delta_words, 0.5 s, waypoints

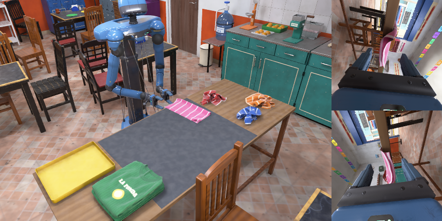R -77 1191 1880, 76 0 -65, 0 100 0, 80. L 8 1190 1950, 50 0 -87, 0 -100 0, 80. Base. Camera 1981, -2 56 83, 100 3 0

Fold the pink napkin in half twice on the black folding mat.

R right 40 up 4 near 48 tipaway 0 L right 39 up 3 near 49 tipaway 0 B500500500
